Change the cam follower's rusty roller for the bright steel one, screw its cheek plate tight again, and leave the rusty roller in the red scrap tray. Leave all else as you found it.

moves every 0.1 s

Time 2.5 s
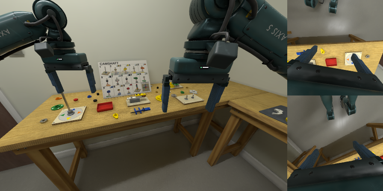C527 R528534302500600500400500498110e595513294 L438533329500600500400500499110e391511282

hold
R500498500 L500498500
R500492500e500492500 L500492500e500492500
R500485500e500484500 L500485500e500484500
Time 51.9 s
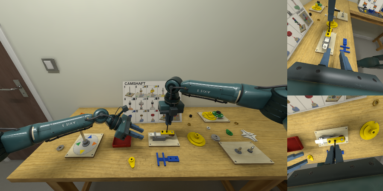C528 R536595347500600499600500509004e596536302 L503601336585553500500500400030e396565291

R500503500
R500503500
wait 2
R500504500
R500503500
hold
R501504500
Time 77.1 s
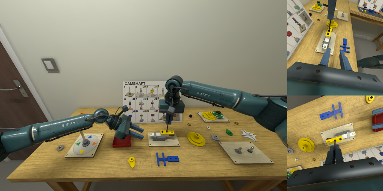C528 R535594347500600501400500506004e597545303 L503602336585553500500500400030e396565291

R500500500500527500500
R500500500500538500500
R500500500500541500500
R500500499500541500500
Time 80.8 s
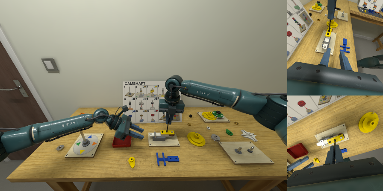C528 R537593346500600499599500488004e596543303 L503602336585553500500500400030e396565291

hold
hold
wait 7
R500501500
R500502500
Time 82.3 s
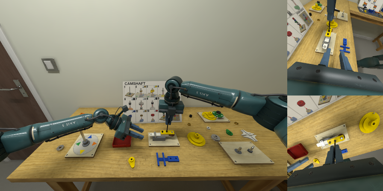C528 R536595347500600499599500488004e596544303 L503601336585553500500500400030e396565291

R500503500
hold
hold
R500503500
hold
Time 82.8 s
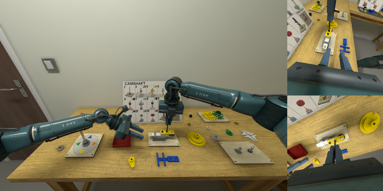C528 R536595347500600499599500488004e596544303 L503601336585553500500500400030e396565291

R500502500
R500503500
hold
R500504500
R500505500
R500505500500494500500
R500505500500484500500
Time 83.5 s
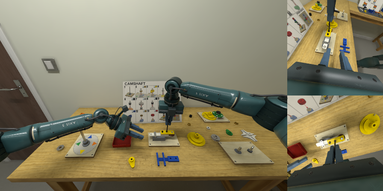C528 R536595347500600499600500494004e596544303 L503601336585553500500500400030e396565292

R500505500500476500500
R500505500499473500500
R501505500499474500500
R501505499500474500500
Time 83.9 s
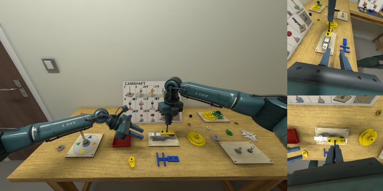C528 R536595347500600499595500533004e596545303 L503602336585553500500500400030e396565292

R501505500500473500500
R501505500499473500500
R501504500499474500500
R501505500499474500500
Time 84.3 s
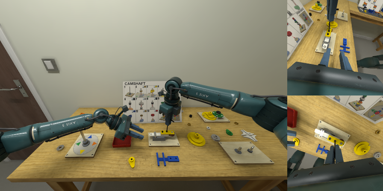C528 R536595347500600500574500567004e597545303 L503601336585553500500500400030e396565292

R501505500499473500500
R500505500500473499500
R500505500500473499500
R501505500499474500500
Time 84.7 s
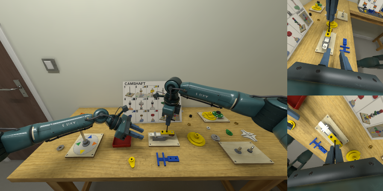C528 R536595348501600500542500591004e596545303 L503601336585553500500500400030e396565292

R501505500499473500500
R501505500500474500500
R501505500500474500500
R500505500499474499500
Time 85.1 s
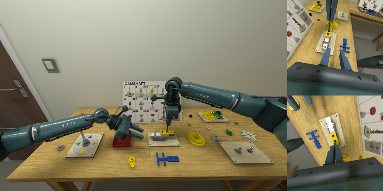C528 R536595348501600500504500600004e597546303 L503601336585553500500500400030e396565292

R500505500499474499500
R501505500500473500500
R500505500500473500500
R501505501499473500500
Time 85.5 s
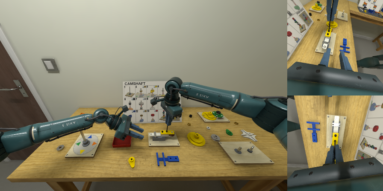C528 R536595348501600501464499593004e597546303 L503601336585553500500500400030e396565292

R500505500499473499500
R501505500500474500500
R500505500500473500500
R500505500500473500500
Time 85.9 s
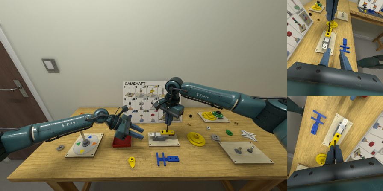C528 R536595348500600501430499571004e597546303 L503601336585553500500500400030e396565292

R500505500500474499500
R500505500500474500500
R500505500499473500500
R500505500499473500500
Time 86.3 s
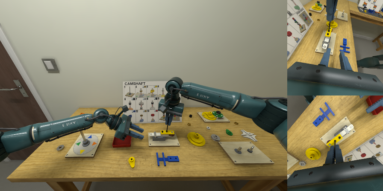C528 R536595347500600501408500539004e597547303 L503601336585553500500500400030e396565292

R500505500500474499500
R500505500500474500500
R500502500500480500500
R500499500499493500500
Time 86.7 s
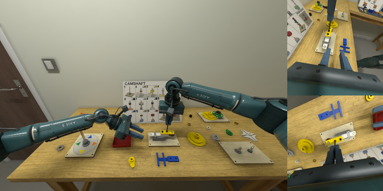C528 R535595347500600502400500508004e597547303 L503602336585553500500500400030e396565292

R501499500499501500500
R500499500500504500500
R500498500
R500497500500502499500
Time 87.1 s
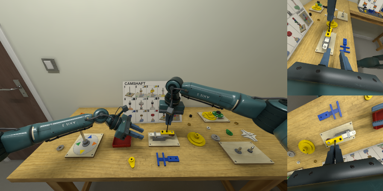C528 R535595347500600501401500512004e597547303 L503601336585553500500500400030e396565291

R500496500 L500500500
R500496500500500500500
R500497500
hold
